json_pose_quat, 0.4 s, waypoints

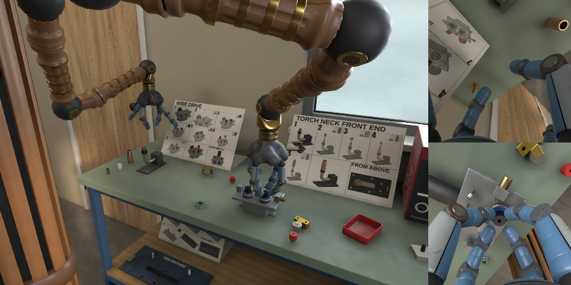R 578 -205 109, 0 -1 -100, -100 -9 0, 27, tips 0 -23 179, 24 0 179, 0 24 179, -24 0 179. L 538 547 166, 0 0 -100, -90 -44 0, 51, tips 0 35 179, 145 0 158, 0 -35 179, -145 0 158. Base. Camera -91 -793 606, 57 74 -35, 79 -61 -1
{"right": {"position": [0.578, -0.205, 0.109], "rotation": [0.002, 0.737, -0.676, 0.002], "gripper": 0.027, "thumb": [0.000, -0.023, 0.179], "index": [0.024, 0.000, 0.179], "middle": [0.000, 0.024, 0.179], "ring": [-0.024, 0.000, 0.179]}, "left": {"position": [0.538, 0.547, 0.166], "rotation": [0.000, 0.848, -0.531, 0.001], "gripper": 0.051, "thumb": [0.000, 0.035, 0.179], "index": [0.145, 0.000, 0.158], "middle": [0.000, -0.035, 0.179], "ring": [-0.145, 0.000, 0.158]}, "base": [0.000, 0.000, 0.000]}

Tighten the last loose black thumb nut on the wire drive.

{"right": {"position": [0.578, -0.205, 0.107], "rotation": [0.000, 0.785, -0.620, -0.001], "gripper": 0.011, "thumb": [0.000, -0.014, 0.179], "index": [0.014, 0.000, 0.179], "middle": [0.000, 0.016, 0.179], "ring": [-0.014, 0.000, 0.179]}, "left": {"index": [0.146, 0.000, 0.158], "ring": [-0.146, 0.000, 0.158]}}
